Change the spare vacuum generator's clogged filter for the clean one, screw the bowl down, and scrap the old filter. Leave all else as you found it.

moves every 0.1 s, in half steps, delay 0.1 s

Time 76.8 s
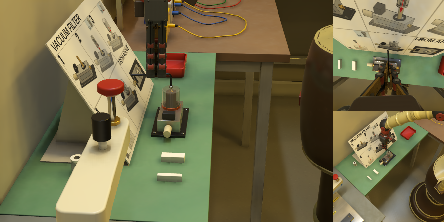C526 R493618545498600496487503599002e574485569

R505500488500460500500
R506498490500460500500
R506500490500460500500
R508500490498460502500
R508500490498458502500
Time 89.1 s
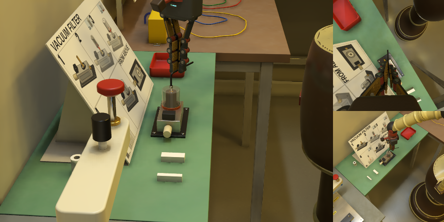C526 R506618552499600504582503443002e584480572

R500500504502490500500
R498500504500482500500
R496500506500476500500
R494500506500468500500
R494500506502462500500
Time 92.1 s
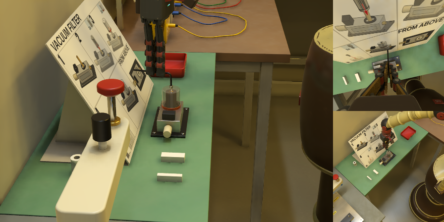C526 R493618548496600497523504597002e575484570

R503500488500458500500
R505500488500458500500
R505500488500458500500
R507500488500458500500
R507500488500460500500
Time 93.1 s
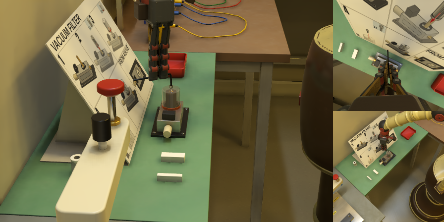C526 R494618542499600495454504589002e574485568

R510500490500458500500
R512500491500458500500
R512500493500460500500
R512500493500460500500
R514500493498458498500
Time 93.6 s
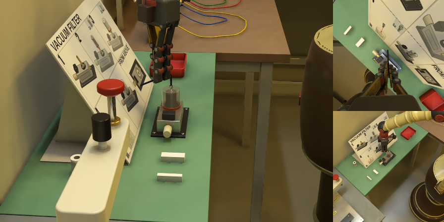C526 R495618540501600496426503567002e574485567

R514500495498458498500
R512500495500462500500
R510500498500474500500
hold
hold
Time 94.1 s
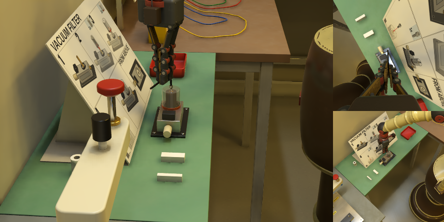C526 R497618538502600496411504546002e574485566

hold
R508500500500484500500
R514500499500468500500
R518500497500460500500
R518500497500458500500
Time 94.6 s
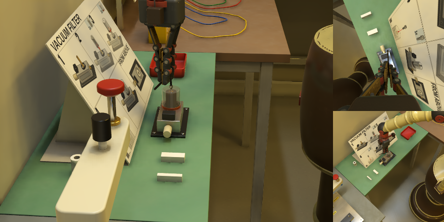C526 R498618538503600496405504530002e575485566

R518502499500458500500
R516502501500458500500
R516502501500460500500
R516502503500460500500
R516500503500458500500
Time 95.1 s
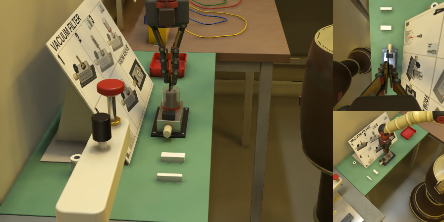C526 R501618537503600498400503496002e577484565

R518500505500458498500
R518500507500458498500
R516500507500458500500
R516500507500458500500
R516500509500460500500
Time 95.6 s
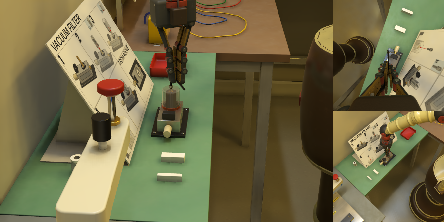C526 R504618538504600499408503460002e579483566

R514500509500460498500
R514500509500458500500
R514500511500458500500
R514500511500458500500
R511500513502458500500
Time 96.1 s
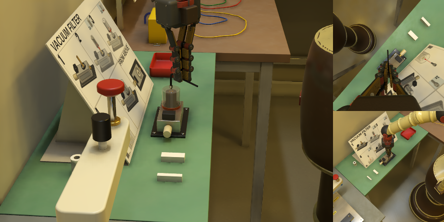C526 R507618540504600500428503431002e580482567

R512500511502458500500
R510500510500460500500
R510500510500460498500
R507500512500458500500
R507500512500458500500
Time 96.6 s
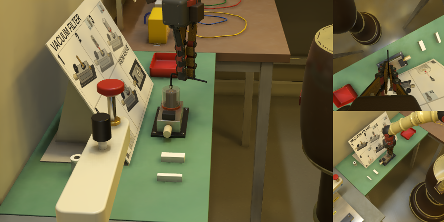C526 R508618542504600502456504410002e582481567

R507500514500458500500
R505500514500460500500
R505500512500464500500
R506500510500470500500
R504500508500478500500
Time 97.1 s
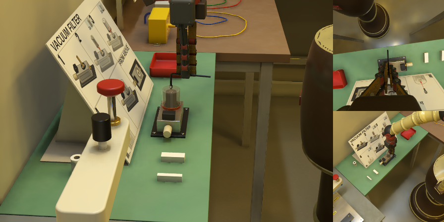C526 R509618545503600503487504401002e583480568

R502500506500484500500
R502500504
R502500504500496500500
R502500502
Re500520498
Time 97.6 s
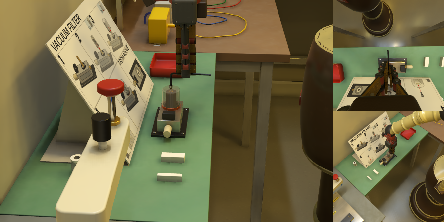C526 R509618545503600503495503400002e583480569

Re500520498
hold
hold
hold
R502498500500506500500
R502498498500512500500
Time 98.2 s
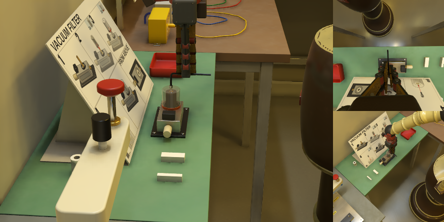C526 R509618545503600503494504400002e584481569

R502494498500514500500
R502490498500512500500
R502488498500514500500
R502486496500520500500
R500490492500534500500
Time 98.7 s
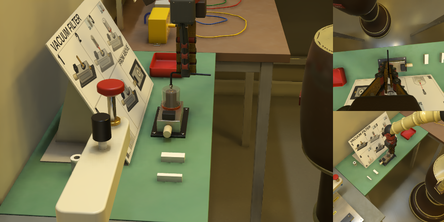C526 R509617544504600503483504402002e585481569

R499492488500546500500
R497496488500544500500
R496494490500536500500
R496496492500540500500
R494496490500552500500
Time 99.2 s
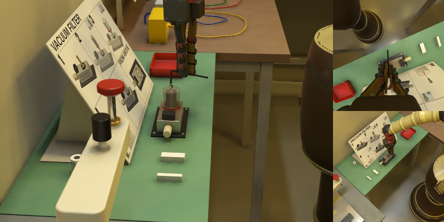C526 R508616542505600502451504413002e583482568

R489498485500568500500
R483498483500578502500
R481498487500584502500
R480496491500586500500
R480496495500586500500
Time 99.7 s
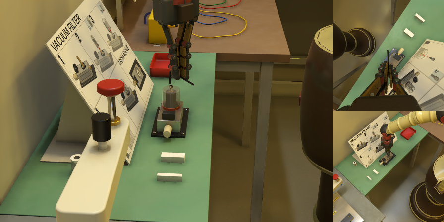C526 R504616538505600499409504458002e580483566

R480496499500586500500
R478496501500588502500
R478496505500588502500
R480496509500586502500
R479498513498586500500
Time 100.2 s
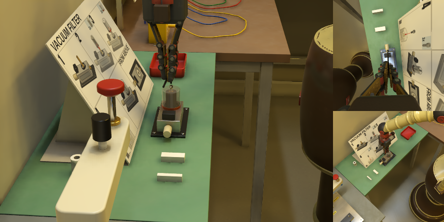C526 R498616538503600497405504532002e576485567

R481496517498586500500
R483496519500586500500
R487494521502586502500
R489496522500588502500
R493496524500588500500
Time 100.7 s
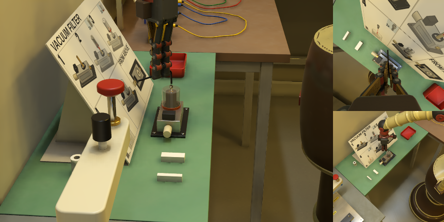C526 R494616542499600496452504588002e575485569

R497496526500586500500
R501496528500586500500
R507496528500586500500
R511494527500586500500
R513494523500586500500
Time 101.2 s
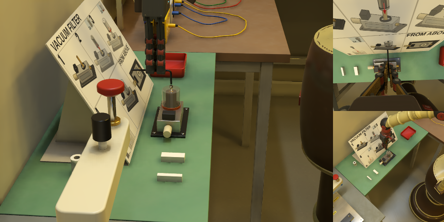C526 R493616548497600497525504597002e576484571

R515496521500588500500
R519498521502588500500
R523498519502586500500
R525496515500586500500
R526496511500586500500
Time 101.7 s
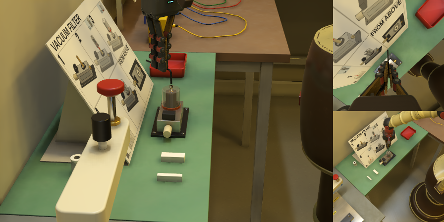C526 R497616553495600501585504553002e580482573

R526496509500586500500
R528498503500586500500
R528496499500588500500
R526496495500588500500
R526500493500586500500
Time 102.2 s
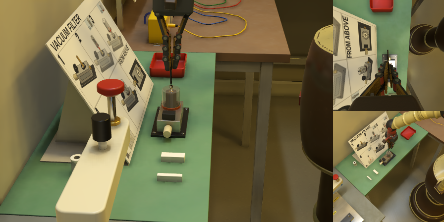C526 R502616554497600504598504481002e583480572

R524502491500576500500
R520500491500562500500
R514498493500548500500
R510498496500534500500
R506498498498520500500
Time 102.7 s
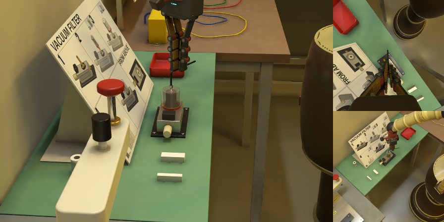C526 R506617551499600505573504432002e585480571

hold
hold
hold
hold
R504494500
hold
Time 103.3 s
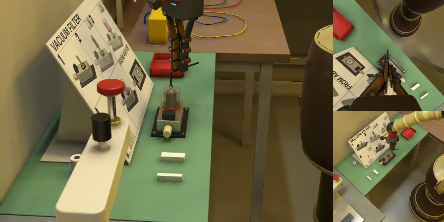C526 R507617551500600504569503428002e585480571

R502492500
R502494502
hold
hold
hold
R504496502502500500500
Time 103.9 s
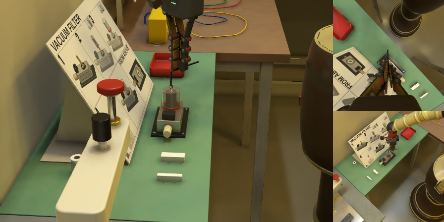C526 R507617551500600504569503428002e585480571

R504496504502500498500
R502498502502498498500
R502498502500496500500
hold
hold
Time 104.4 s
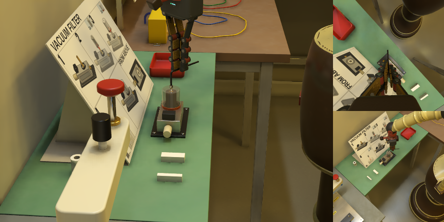C526 R507617552500600505570504429002e585480571

hold
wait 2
R502498502
R502498502e496516498
R502498502500498500500
R500498502500496500500
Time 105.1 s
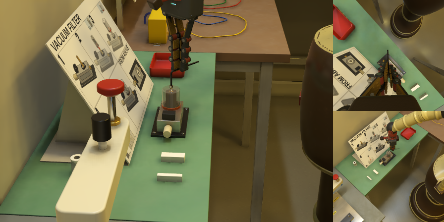C526 R507617552500600505570504429002e585480571

R500500502500492500500
R500502504500488500500
R500500504500484500500
R500502504500484500500
R500502504500484500500
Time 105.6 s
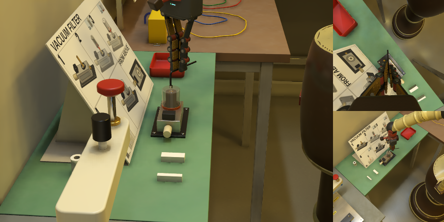C526 R506617552499600505577504436002e584481571

R500502504500486500500
hold
hold
hold
R504500500
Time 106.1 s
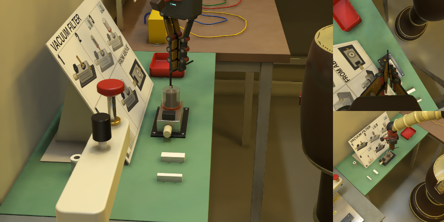C526 R505617552499600505581504442002e584481572

R506498500502504500500
R506496500502506500500
R508494500500508500500
R506494500500506498500
hold
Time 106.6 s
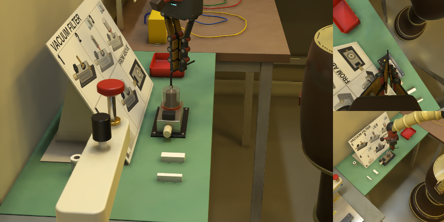C526 R506617552499600506579504438002e585480571

hold
hold
hold
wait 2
R504500500
hold
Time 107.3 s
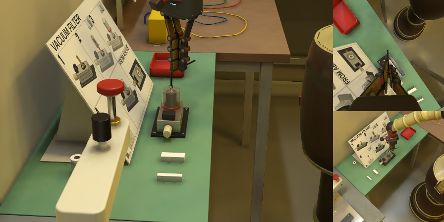C526 R506617552500600506578504438002e584481571

R502500502500498502500
R502500502500496500500
hold
hold
R502500502500494500500
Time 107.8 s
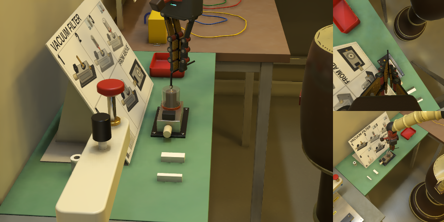C526 R506617552500600506580504439002e584481571

R500500504500488500500
R498500504500482500500
R496500506500476500500
R494500508500468500500
R494500508500464500500
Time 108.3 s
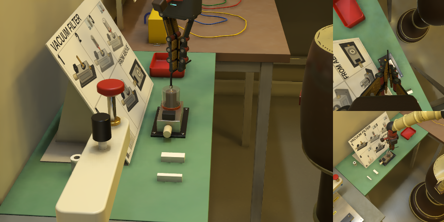C526 R505617553499600505589504454002e584481572

R492498508502460500500
R492498506502460500500
R492498506500460500500
R492500504500460500500
R492500504500458500500
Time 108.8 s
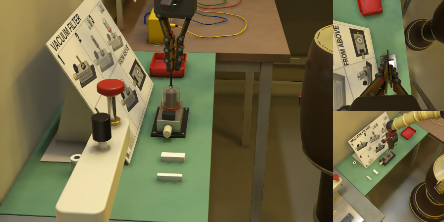C526 R502617554497600504599503486002e582481572

R490500502502458500500
R490500502502460500500
R492500500500460500500
R492500500500460502500
R492500500500460502500
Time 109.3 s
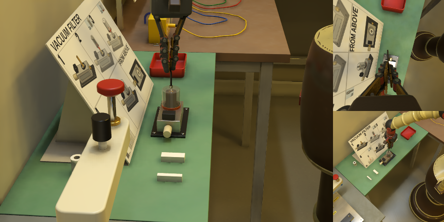C526 R499617554496600503598504521002e581482572

R492498498500460500500
R492498498500460500500
R492498496500458500500
R492498496500460502500
R492498494500460500500
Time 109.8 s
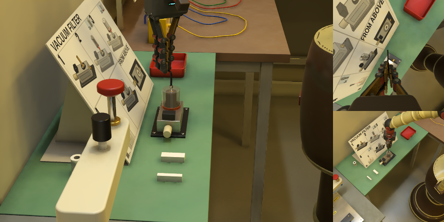C526 R497617553495600501584504554002e579482572

R492498494500460500500
R494498492500460500500
R496498492500460502500
R496498492500460502500
R496498492500460500500
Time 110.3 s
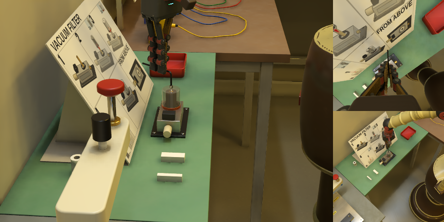C526 R495617551494600500561504579002e578483571

R498500492500460500500
R498500490500460500500
R498498490500460500500
R501498488500460500500
R501498488498460500500
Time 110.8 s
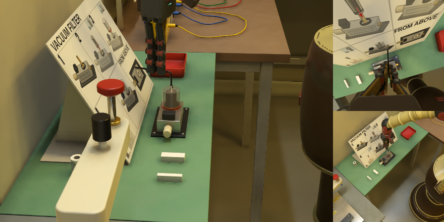C526 R493617548495600498530503595002e576484571

R501498488498460500500
R502498490498460500500
R502498490500460500500
R502498490500460500500
R505500488500460500500
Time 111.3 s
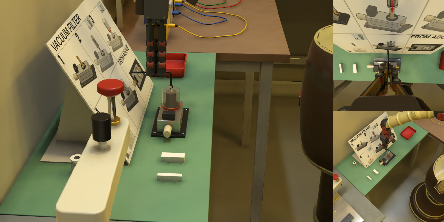C526 R493617545496600496496504600002e575485570

R504500490500460500500
R506500490500460500500
R508500490498460500500
R508500490498460502500
R510500490500460502500
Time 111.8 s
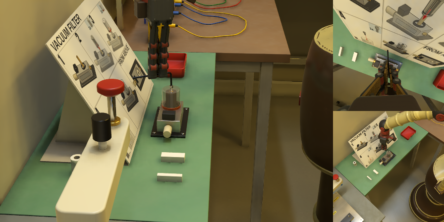C526 R493617543498600495461504592002e575485569

R510500492500460500500
R510500492500460500500
R510500492500462500500
R512500493500460500500
R512498493500460500500
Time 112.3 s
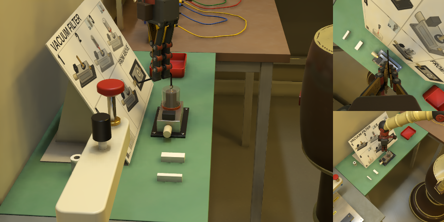C526 R495617540500600495432503574002e575485568

R512498495498466500500
R510498496498472500500
hold
R506498500500494500500
hold
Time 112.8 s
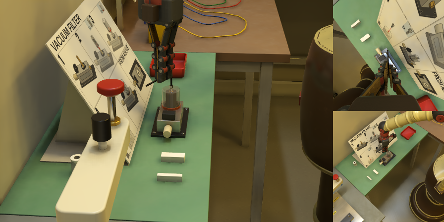C526 R496617539501600495419504559002e575485567

R504498502
hold
R504498502500498500500
R506498500500494500500
R506498500500492500500
hold
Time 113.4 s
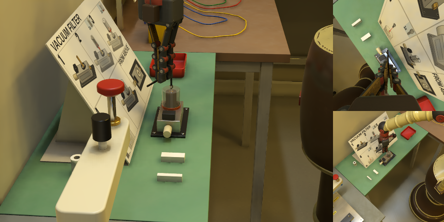C526 R496617539501600495417504555002e576485567

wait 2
R504496502
R504494502500500500500
R506490502500498500500
R506486500500496500500
R504480496500494500500
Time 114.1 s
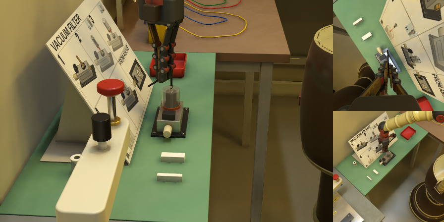C526 R497617539501600495416504554002e576484567

R505478488500490500500
R507478474500482500500
R512480459500474500500
R514486449502474502500
R517494443502478506500
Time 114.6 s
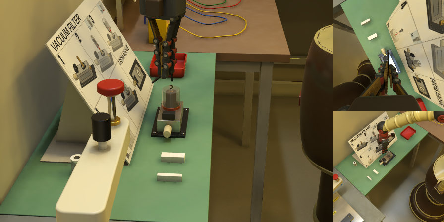C526 R498613533502600496409504541002e578483564

R515504437504482510500
R515510433505484514500
R513514431507486514500
R513512431507486514500
R511510430505486514500
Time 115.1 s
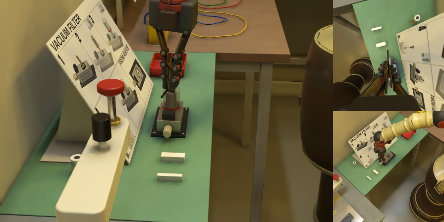C526 R501615516493600501404493527002e581485555

R511512436505488518500
R512518453507490526500
R512526466506494534500
R513530475504494538500
R513530477504494540500
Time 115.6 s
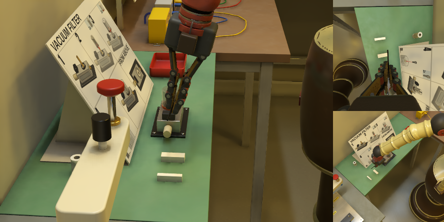C526 R503621503472596506406472518002e587487548

R515530477504494540500
R515532475504494540500
R515532477504494540500
R515532477506494540500
R515530477504494540500
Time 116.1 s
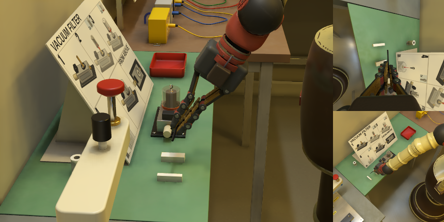C526 R506630497442581507420442511002e596499543

R513530477504496540500
R509528478504496540500
R505526482504498540500
R501522488502498536500
R500516492503500530500
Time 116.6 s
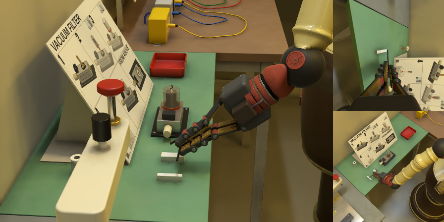C526 R508638490419558508443418506002e600517536

R500510496501500524500
R502506498501500518500
R502500498500498510500
hold
hold
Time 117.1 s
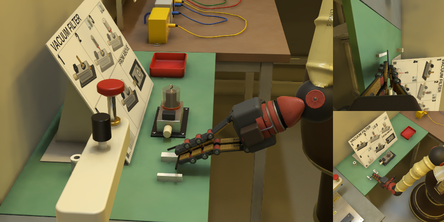C526 R508641489411544508456410505002e601524533

hold
R502496502
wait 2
R502498502
R502500502
R502502502
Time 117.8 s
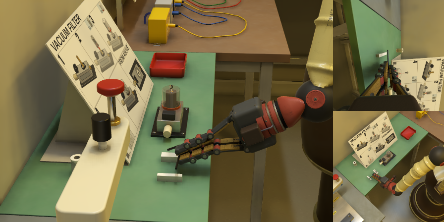C526 R508641489411545508456411505002e601524533

R502504500
R502506500
R502508502
R502508502
R502506502
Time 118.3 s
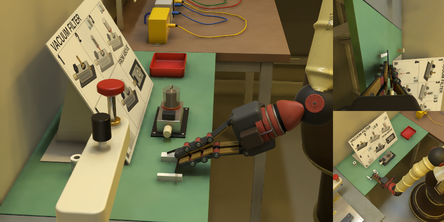C526 R508643489411545508456410505002e600526532

R502504502500500500500
R502504502
R502506502
R502506502
R502504502
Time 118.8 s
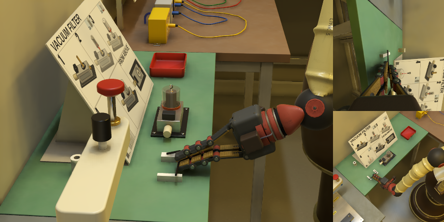C526 R508645489411544509456410504003e600527531

R504502502
hold
hold
hold
R502496502500500500514
